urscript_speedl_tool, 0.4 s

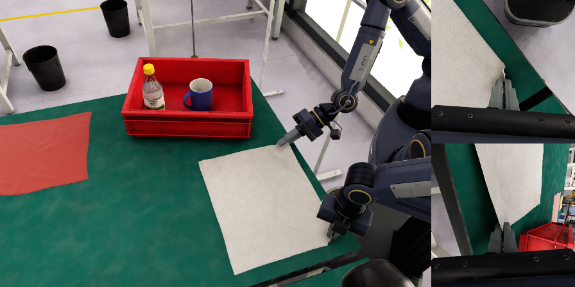R 221 770 691, -77 59 -25, -56 -81 -18, 2. L 310 777 385, 0 100 0, 89 0 -45, 2. Camera 791, 1 75 67, 100 -1 0

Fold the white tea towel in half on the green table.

speedl(in_tool([0.000, 0.001, 0.001, 0.00, 0.00, 0.00]), a=5) # right
rq_move(232) # right
speedl(in_tool([-0.001, 0.000, 0.002, 0.00, 0.00, 0.02]), a=5) # left
rq_move(236) # left
